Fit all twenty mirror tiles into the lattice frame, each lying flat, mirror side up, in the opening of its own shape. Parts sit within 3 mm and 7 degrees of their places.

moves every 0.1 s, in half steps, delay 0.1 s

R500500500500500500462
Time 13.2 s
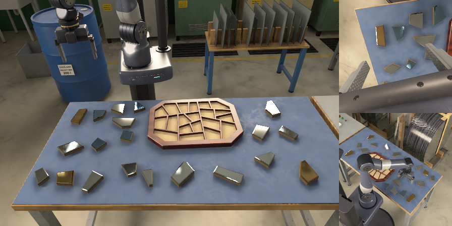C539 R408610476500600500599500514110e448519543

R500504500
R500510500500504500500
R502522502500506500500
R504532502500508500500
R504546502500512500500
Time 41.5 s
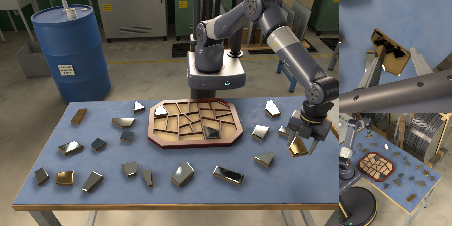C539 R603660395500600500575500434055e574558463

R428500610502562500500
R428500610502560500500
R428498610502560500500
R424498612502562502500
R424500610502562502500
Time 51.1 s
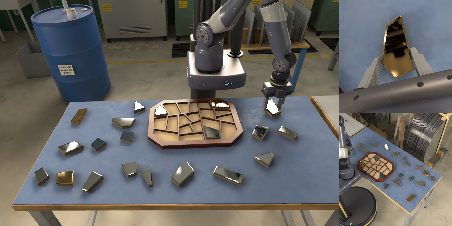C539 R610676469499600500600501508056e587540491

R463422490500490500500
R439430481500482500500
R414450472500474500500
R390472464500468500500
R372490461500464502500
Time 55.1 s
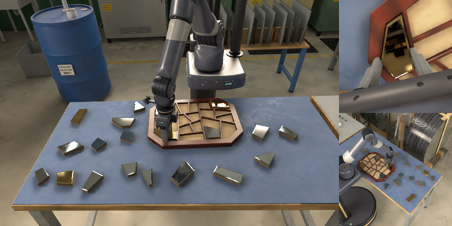C539 R492675430500600499527501596056e514547473

R500500500500500500507
hold
hold
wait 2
R502486502
R500470500500500500503
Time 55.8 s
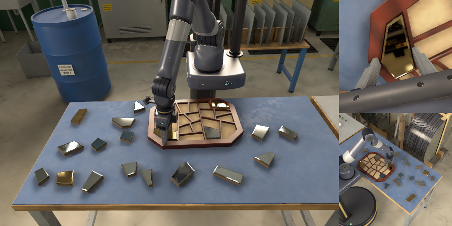C539 R492676429500600500527501596063e514547473

R489462491500496500500
R477458479500492500500
R464464462500488500500
R449472447500484500500
R434486431500478500500
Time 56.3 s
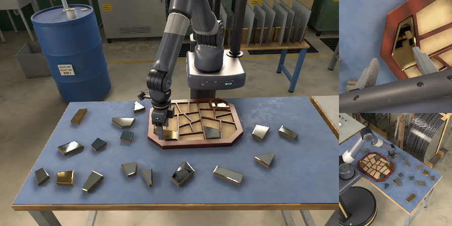C539 R488666425500600499521501598066e514545475

R426496422500476500500
R424498416500474500500
R426498416500474502500
R434506423498478502500
R445514435498480500500
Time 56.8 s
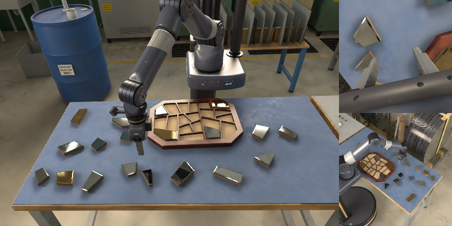C539 R468664403500600501499499600066e505562465

R455520450498484500500
R468524466498490502500
R481520479498494502500
R491512488
R498506496
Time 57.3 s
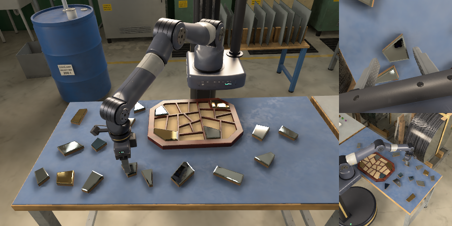C539 R457670391500600500485500599066e499582458

hold
hold
hold
R502508502
R502520504
R502526504
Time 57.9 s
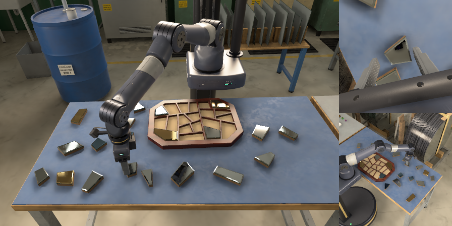C539 R457672390500600500485500599066e499583458

R502524504
R502518502
R500512500
hold
R500500502
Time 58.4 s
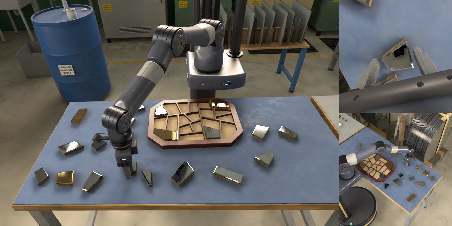C539 R457678390500600500485500599066e498586457

R500498502500500500478
hold
hold
hold
hold
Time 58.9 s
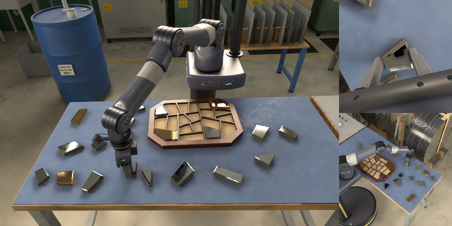C539 R457678390500600500485500599053e498587457

hold
R500486502
R502468504
R513444515
R526428529
R543436550
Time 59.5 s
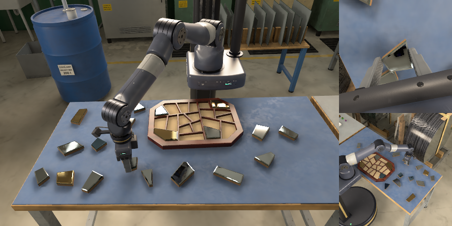C539 R459670392499600500485500599053e499581458

R558456569
R576478584
R591492595
R595496601
R593494601
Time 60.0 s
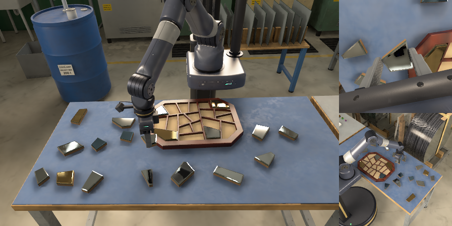C539 R478662413499600499485501599053e509553470

R597498603
R595506601
R595510601
R593510603
R583506592
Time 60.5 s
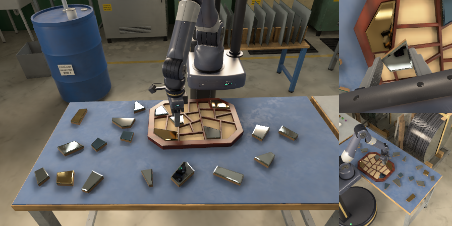C539 R504663441499600499485501599053e522535483

R570508576
R555518559
R538528542
R521526527
R511518515
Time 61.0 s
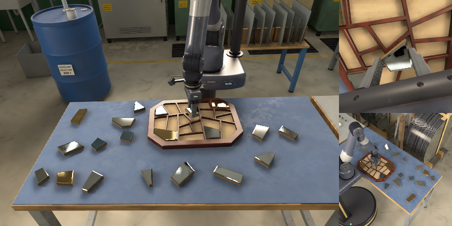C539 R520668458499600500485500599053e530531488

R504510508
hold
hold
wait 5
R498508502
R496516504
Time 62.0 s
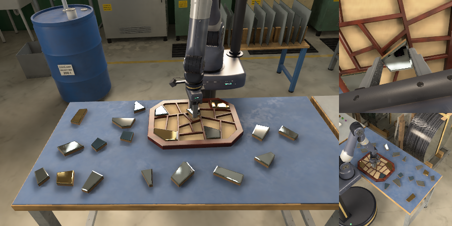C539 R520670459499600500485500599053e530532487

R496518504
R498518502
R500514500
R500510500
hold
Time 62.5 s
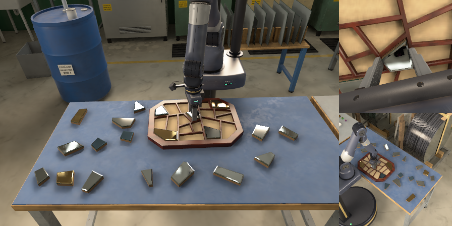C539 R520675459500600500485500599053e528535482

R500502502
hold
hold
R500500500
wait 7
R500500500500500500514
R500500500500500500507
hold
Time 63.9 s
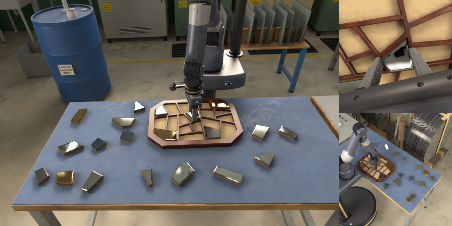C539 R520675459499600500485500599057e528535482

hold
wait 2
R498486504
R500470502500502500488
R505458486500504500500
R512456465500508500500
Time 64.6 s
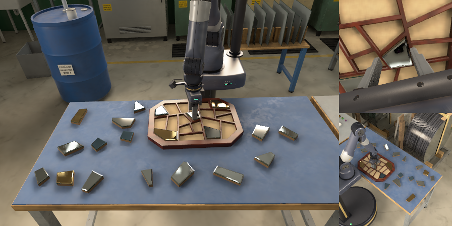C539 R520671459499600500486500599052e529533485

R521462437500514500500
R530472412500520500500
R536486390500526498500
R540498376500532498500
R539504368500532500500
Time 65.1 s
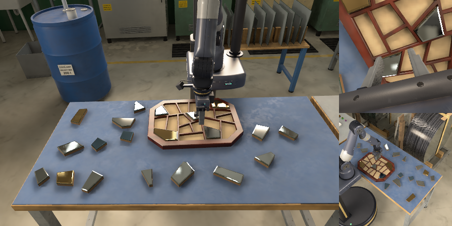C539 R528663436500600500505500600048e535533483

R539504366498532500500
R539508368498532500500
R541510370498530500500
R538510384498528498500
R531510404498524498500
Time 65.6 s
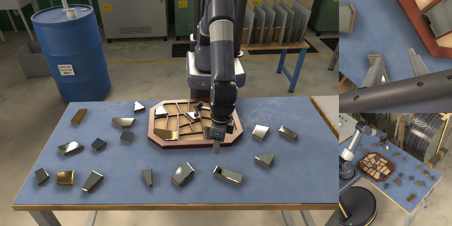C539 R539665399499600500534500594048e541549464

R522516427498518500500
R515522445498512500500
R506520468498508500500
R501514484
R500506496500502500500
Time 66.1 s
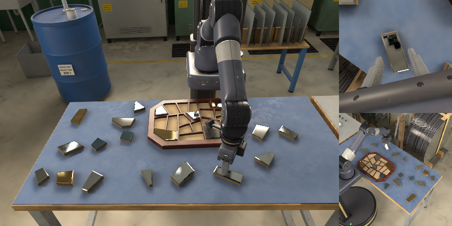C539 R544670383499600500547500588048e544563453

R500502500
hold
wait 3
R498496502
R498496504
hold
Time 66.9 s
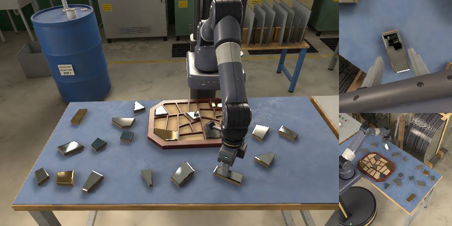C539 R544671383499600500547500588048e544564452

hold
hold
R498510502
R498520502
R498526502
R500526502
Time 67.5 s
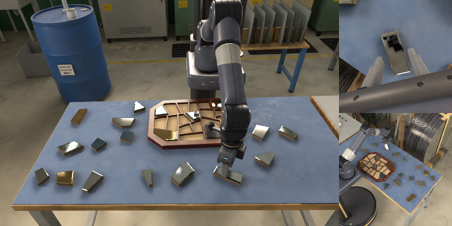C539 R544673383499600500547500588048e544565452

R500520502
R500514502
hold
hold
R500498502498500500478
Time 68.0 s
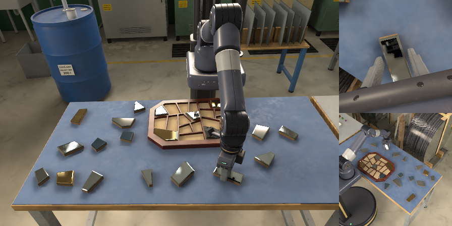C539 R544678383499600500547500588048e544568450

hold
hold
hold
hold
hold
R498484502
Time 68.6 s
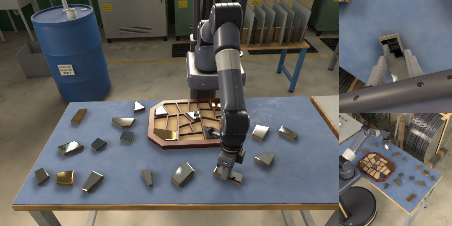C539 R544678383499600500547501588035e544568451

R496468504
R491450514500496498500
R483440525500490498500
R470448546500484500500
R459464566502478500500
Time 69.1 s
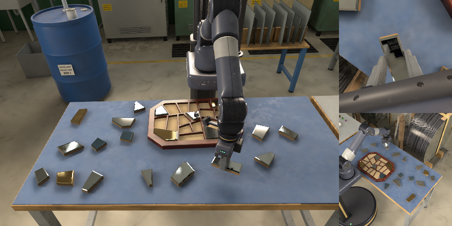C539 R541667387500600499543501591035e543560455

R448480585502472500500
R439492597500468500500
R437498599500466500500
R437502597500466500500
R442508587500470502500
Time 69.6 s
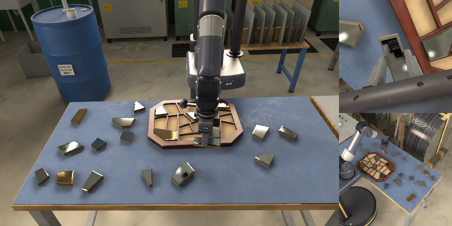C539 R526664411500600499515501599035e536545468

R452512573500474502500
R463516556502480500500
R474520539502486500500
R483518525500492500500
R491510514500496500500
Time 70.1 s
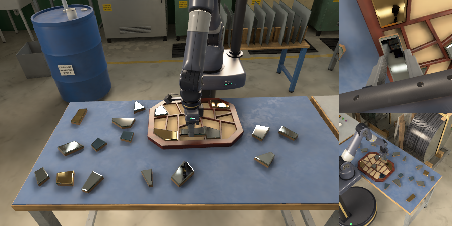C539 R515669427500600500495500600035e529541474

R496504508
hold
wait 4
R502500500
hold
hold
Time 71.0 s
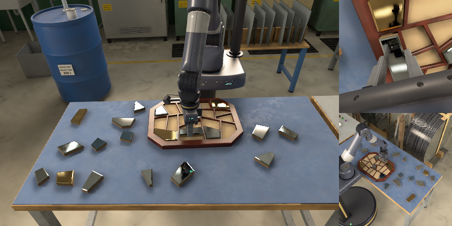C539 R514670428500600500494500600035e528541474

hold
R500506500
R502514500
R502518500
R500518500
R500514500
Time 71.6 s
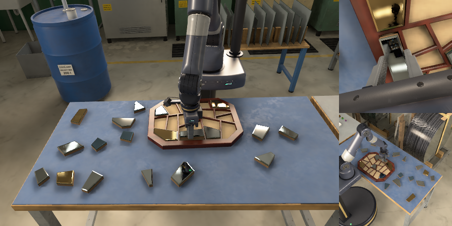C539 R515673428500600500494500600035e527543472

R500508500
R500504502
hold
hold
R500498502500500500514
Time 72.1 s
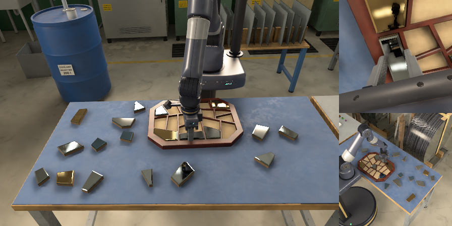C539 R515675428500600500494500600035e527544470

R500498502500500500507
hold
R500500500
hold
hold
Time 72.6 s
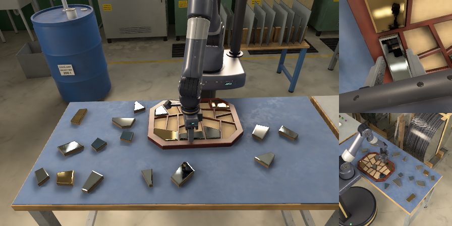C539 R515675428500600500494500600042e527544470

hold
R500486502
R500472500500500500536
R496462496500508500500
R489458491500520500500
R483460483500534500500
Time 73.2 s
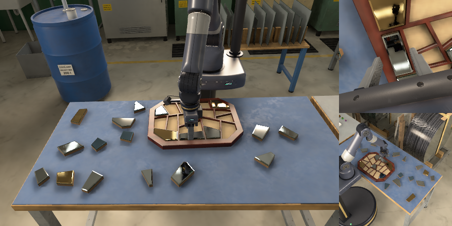C539 R514669427500600500499500600059e528542473

R479470477500546500500
R472484471500558500500
R468496466500566500500
R468500464500568500500
R470498463500570500500
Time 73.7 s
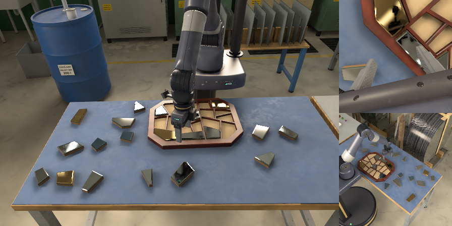C539 R507664419500600500548500588078e526542473

R470498463500572500500
R470498463500572500500
R470500463500570500500
R468500464500570502500
R468498466498570502500
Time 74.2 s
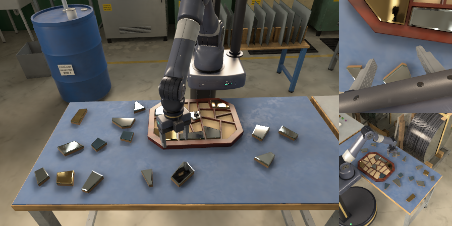C539 R499664408500600501593500538078e521549468

R468500468498570500500
R468500466500572500500
R468500464500570500500
R468500464498570500500
R466502464498570500500
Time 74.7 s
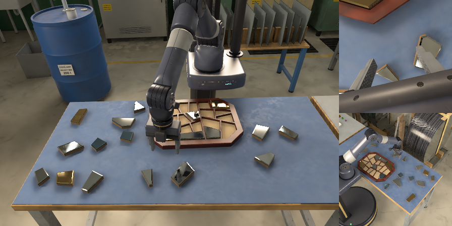C539 R490664398500600501596500472078e517557463

R466502464500570500500
R468502464500572500500
R468504466500570500500
R470504467500568500500
R472504469498562502500
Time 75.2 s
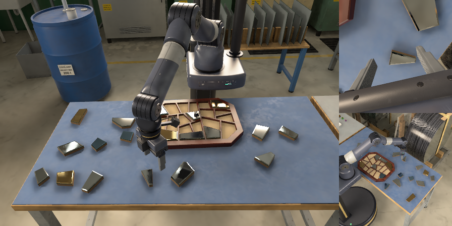C539 R481666388501600501557500418078e512568457

R477506473498552502500
R481514481500540500500
R485520485500530500500
R492520492498518500500
R498514498498508500500
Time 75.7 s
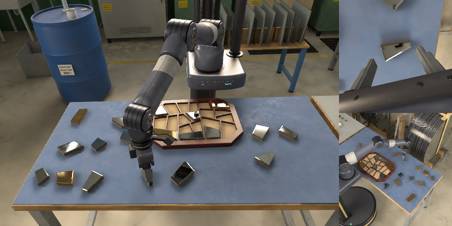C539 R475669381500600501520501402078e509580453

R500506500500504500500
R500502500
hold
hold
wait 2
R502508500
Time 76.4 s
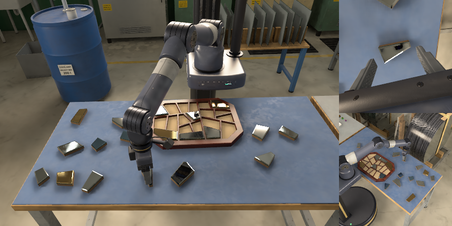C539 R475671381500600501517501401078e508582453

R504518500
R504526500
R502526500
R500520502
R500512502
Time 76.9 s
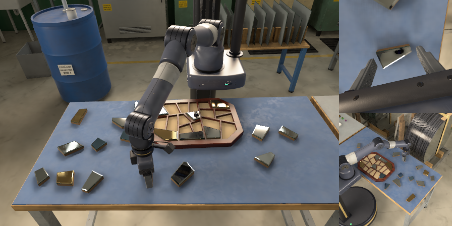C539 R476676381500600501517501401078e508585452

R500506502
hold
hold
R500498502500500500478
hold
hold
